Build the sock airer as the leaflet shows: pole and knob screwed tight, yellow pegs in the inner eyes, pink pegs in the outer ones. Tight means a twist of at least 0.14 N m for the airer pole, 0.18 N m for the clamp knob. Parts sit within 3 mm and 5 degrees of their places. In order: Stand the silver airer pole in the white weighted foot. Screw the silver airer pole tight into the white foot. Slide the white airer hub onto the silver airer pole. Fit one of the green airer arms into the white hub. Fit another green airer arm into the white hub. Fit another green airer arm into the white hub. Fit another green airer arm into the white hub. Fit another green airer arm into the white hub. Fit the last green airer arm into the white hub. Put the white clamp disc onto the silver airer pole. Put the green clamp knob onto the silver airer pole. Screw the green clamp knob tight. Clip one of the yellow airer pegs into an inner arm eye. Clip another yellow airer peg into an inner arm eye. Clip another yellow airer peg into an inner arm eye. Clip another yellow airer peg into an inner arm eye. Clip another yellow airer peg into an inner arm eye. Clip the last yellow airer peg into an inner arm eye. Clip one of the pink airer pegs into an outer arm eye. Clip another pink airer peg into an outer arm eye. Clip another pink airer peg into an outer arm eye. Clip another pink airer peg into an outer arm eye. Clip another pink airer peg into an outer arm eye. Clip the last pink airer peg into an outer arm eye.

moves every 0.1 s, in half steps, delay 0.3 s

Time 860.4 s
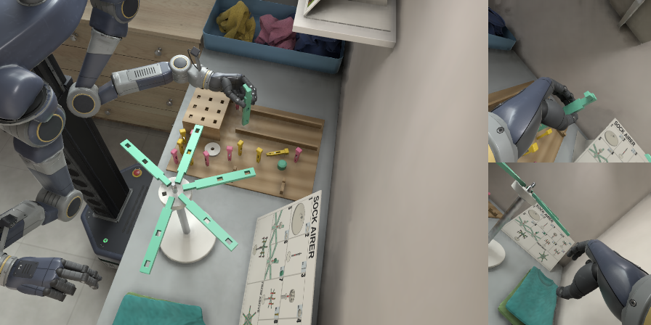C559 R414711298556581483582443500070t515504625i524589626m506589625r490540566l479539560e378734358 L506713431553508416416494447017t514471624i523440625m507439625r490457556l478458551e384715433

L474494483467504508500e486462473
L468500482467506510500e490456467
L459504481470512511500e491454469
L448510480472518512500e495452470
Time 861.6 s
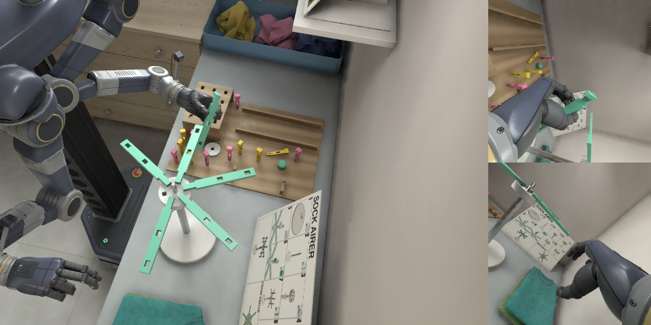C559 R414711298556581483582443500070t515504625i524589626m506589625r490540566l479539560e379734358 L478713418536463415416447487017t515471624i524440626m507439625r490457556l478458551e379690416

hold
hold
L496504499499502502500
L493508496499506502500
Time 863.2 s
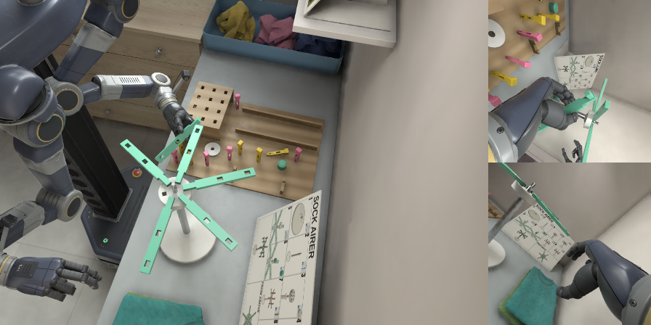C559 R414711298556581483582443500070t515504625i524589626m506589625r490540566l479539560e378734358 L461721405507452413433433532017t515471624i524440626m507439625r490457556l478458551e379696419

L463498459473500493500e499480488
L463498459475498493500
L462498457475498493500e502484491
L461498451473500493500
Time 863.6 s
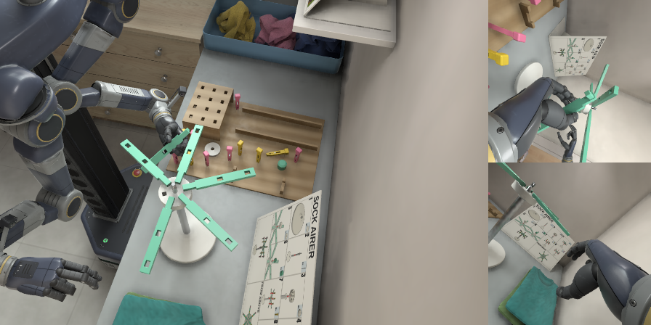C559 R414711298556581483582443500070t515504625i524589626m506589625r490540566l479539560e378734358 L453721396501436423435441548017t515471624i524440626m507439625r490457556l478458551e379694418

L460498443474502495500
L460502433475504501500
L464504425479506506500
L467506424484510509500
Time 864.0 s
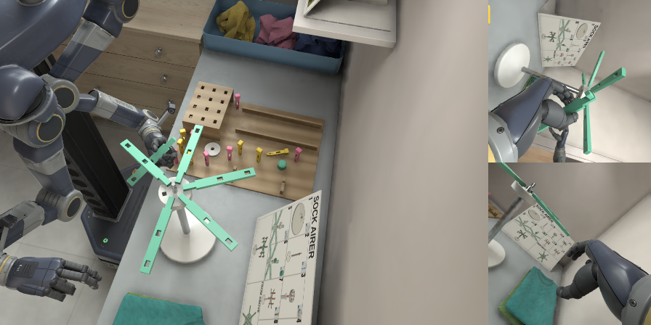C559 R414711298556581483582443500070t515504625i524589626m506589625r490540566l479539560e378734358 L444719386498422437432455558017t515471624i524440626m507439625r490457556l478458551e379690416

L469508424488514510500
L471510421491514513500e500512506
L471512421491514513500e498522513
L471514423491516513500
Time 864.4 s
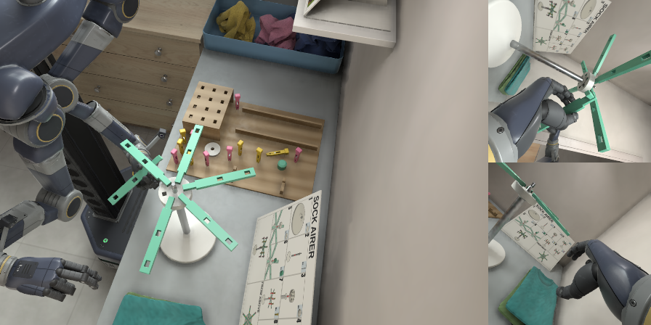C559 R414711298556581483582443500070t515504625i524589626m506589625r490540566l479539560e378734358 L436719371498413451436464568016t515471624i524440626m507439625r490457556l478458551e379690416

L474512424492516515500
L478504423492518517500
L485486436492520517500
L495468454492520517500
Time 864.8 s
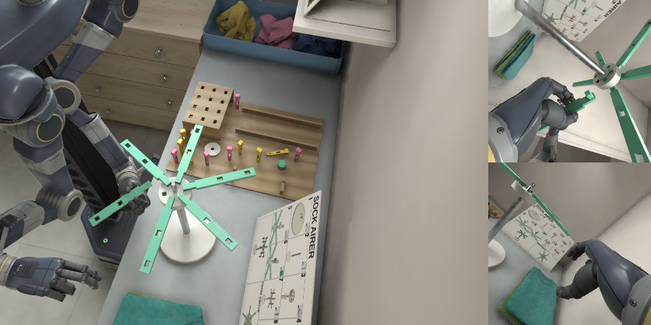C559 R414711298556581483582443500070t515504625i524589626m506589625r490540566l479539560e379734358 L430721353501409459447465577016t515471624i524440626m507439625r490457556l478458551e380694417

L507448481491518513500e480474495
L517436508492516509500e461476509
L520432517486512502500e465492516
L517438514477508498500e486514517
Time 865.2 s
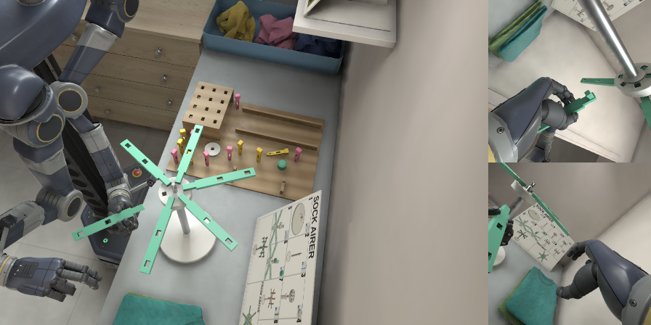C559 R414711298556581483582443500070t515504625i524589626m506589625r490540566l479539560e379734358 L427717339508407465463465586016t515471624i524440626m507439625r490457556l478458551e384693414

L513452509474504495500e505526511
L509462504473500493500t504478492e520526503
L507472502475500493500e527526498
L506476500477500494500
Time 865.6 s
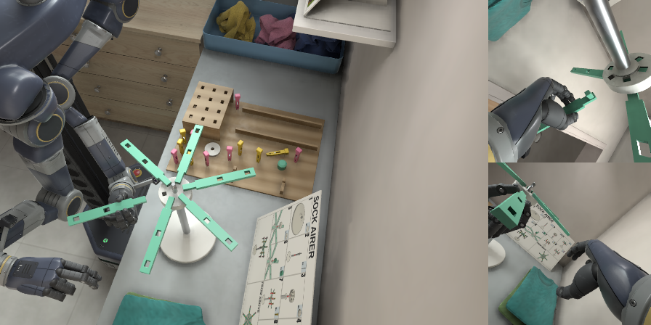C559 R414711298556581483582443500070t515504625i524589626m506589625r490540566l479539560e379734358 L430703341507403475473474593016t515471624i524440626m507439625r490457556l478458551e378692417

L504482501482500497500
L502488501487500498500
L502494501493500498500
hold
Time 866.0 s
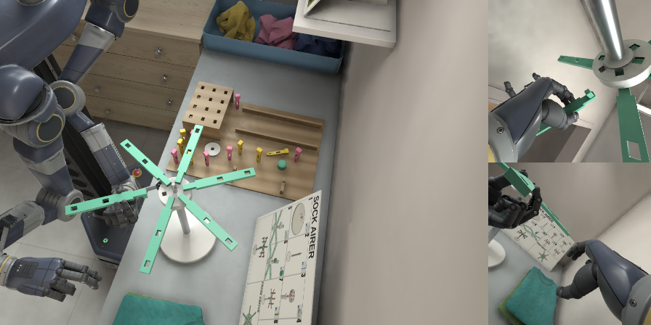C559 R414711298556581483582443500070t515504625i524589626m506589625r490540566l479539560e379734358 L432695342502400494472493596016t517471624i524439626m507439625r490457556l478458551e384696417

hold
L509500504
L518500505500498500500
L523502506501498502500t501478493e503508503
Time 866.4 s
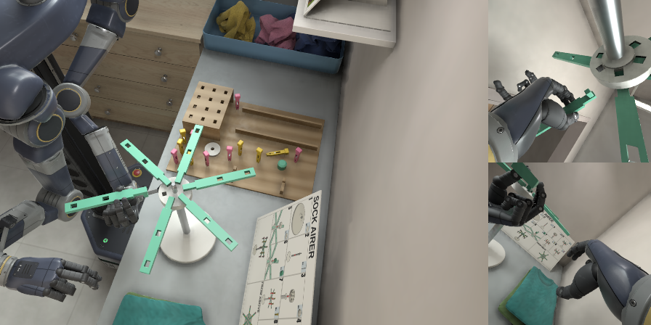C559 R414711298556581483582443500070t515504625i524589626m506589625r490540566l479539560e379734358 L432693342501400500472500596016t517471624i524439626m507439625r490457556l478458551e386697415

L523502506501498502500
L523502506501498502500e502510506
L523502506
L523502508502498501500
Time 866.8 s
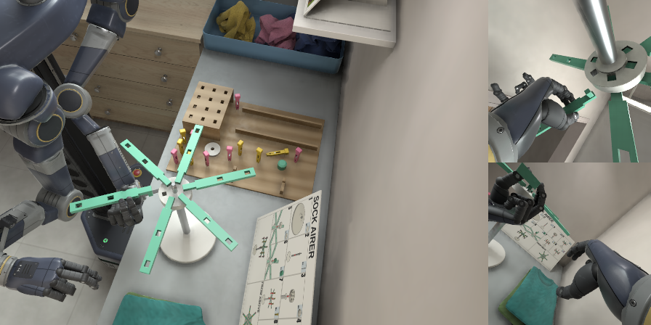C559 R414711298556581483582443500070t515504625i524589626m506589625r490540566l479539560e379734358 L436693342501400499471499596016t517471624i524439626m507439625r490457556l478458551e387698415

L523502508
L512502505501498502500
L503502503
hold
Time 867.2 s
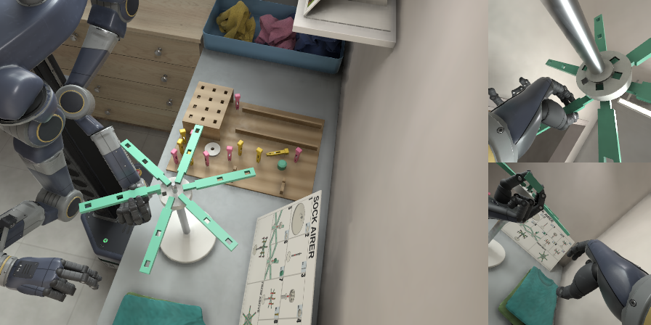C559 R414711298556581483582443500070t515504625i524589626m506589625r490540566l479539560e378734358 L441693343502400498470498595016t516471624i524440626m507439625r490457556l478458551e388699416

hold
hold
hold
L501502504
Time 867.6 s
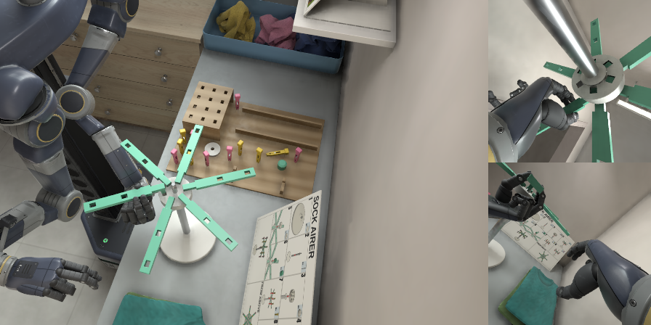C559 R414711298556581483582443500070t515504625i524589626m506589625r490540566l479539560e378734358 L442693344503400498469497595016t516471624i524440626m507439625r490457556l478458551e389699416

hold
hold
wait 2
L499502502500502500500
L499504502
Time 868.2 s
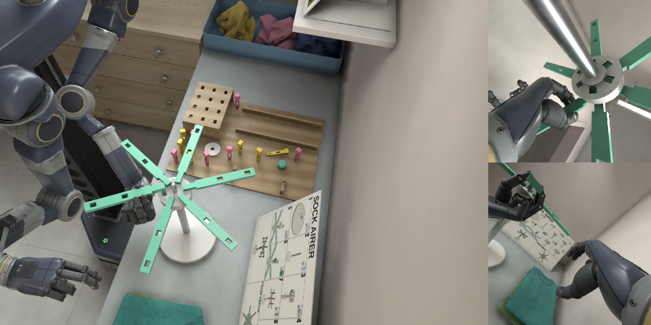C559 R414711298556581483582443500070t515504625i524589626m506589625r490540566l479539560e378734358 L443693344503400498469497595016t516471624i524440626m507439625r490457556l478458551e389699416

L500506500500502500500
L500506500
L501504502500502500500
L501504502
L499504502500502500500
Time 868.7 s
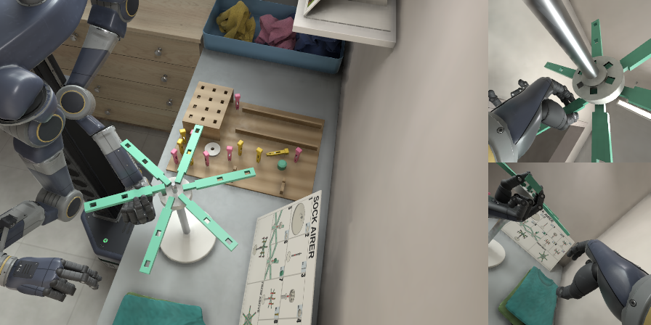C559 R414711298556581483582443500070t515504625i524589626m506589625r490540566l479539560e378734358 L443694344503400498470497595016t516471624i524440626m507439625r490457556l478458551e389699416

hold
hold
hold
hold
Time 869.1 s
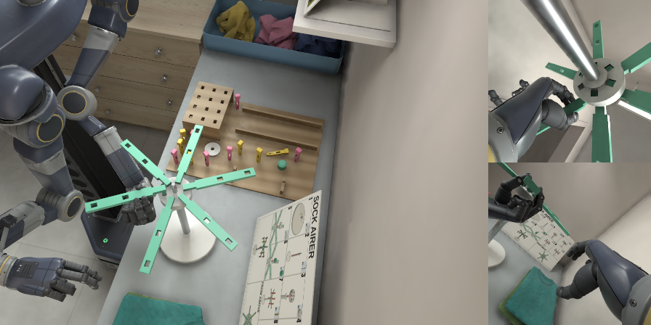C559 R414711298556581483582443500070t515504625i524589626m506589625r490540566l479539560e378734358 L443694344503400498471497596016t516471624i524440626m507439625r490457556l478458551e389700416

L501504502
L498506501t501478492
hold
L499504502
L501506502
L501506502
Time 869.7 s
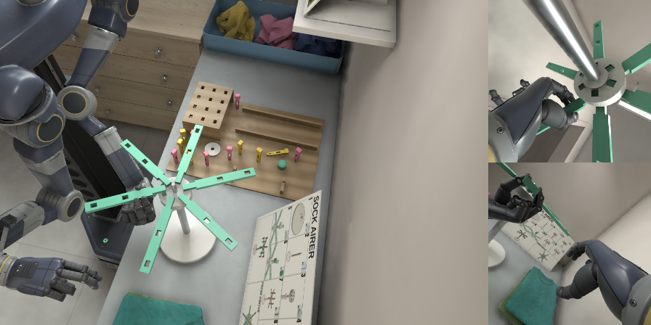C559 R414711298556581483582443500070t515504625i524589626m506589625r490540566l479539560e378734358 L442695344503400498472497596016t516471624i524440626m507439625r490457556l478458551e390700416

L501504502
L499504504
hold
hold
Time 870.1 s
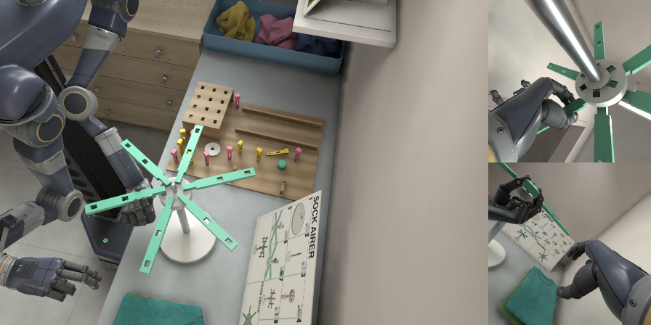C559 R414711298556581483582443500070t515504625i524589626m506589625r490540566l479539560e378734358 L442695343503400498472497596016t515471624i524440626m507439625r490457556l478458551e390700416

hold
hold
hold
hold
